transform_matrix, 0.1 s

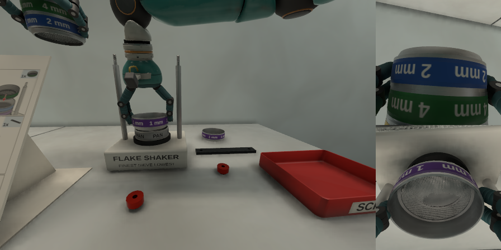R 562 -17 131, 29 -6 -96, 21 98 0, 92, tips 0 -58 145, 12 50 146, -12 51 146. L 613 179 354, 87 -2 -49, 1 100 -2, 92, tips 0 56 146, 12 -54 147, -12 -53 147. Base. Head -16 14. Camera 191 -26 199, 93 -27 -25, -28 -96 0
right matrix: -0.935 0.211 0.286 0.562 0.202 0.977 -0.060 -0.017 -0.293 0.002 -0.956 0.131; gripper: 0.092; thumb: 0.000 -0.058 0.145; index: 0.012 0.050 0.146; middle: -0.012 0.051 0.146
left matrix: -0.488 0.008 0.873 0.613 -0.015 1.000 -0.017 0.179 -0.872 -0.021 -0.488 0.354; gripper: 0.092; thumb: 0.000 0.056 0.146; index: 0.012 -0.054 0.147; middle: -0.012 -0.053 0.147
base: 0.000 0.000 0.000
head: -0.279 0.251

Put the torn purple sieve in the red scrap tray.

right matrix: -0.935 0.211 0.286 0.526 0.202 0.977 -0.060 -0.022 -0.292 0.002 -0.956 0.135; gripper: 0.077; thumb: 0.000 -0.034 0.145; index: 0.012 0.031 0.145; middle: -0.012 0.032 0.146
left matrix: -0.486 0.008 0.874 0.612 -0.015 1.000 -0.018 0.179 -0.874 -0.021 -0.486 0.357; gripper: 0.078; thumb: 0.000 0.028 0.144; index: 0.012 -0.030 0.146; middle: -0.012 -0.031 0.146
head: -0.277 0.251
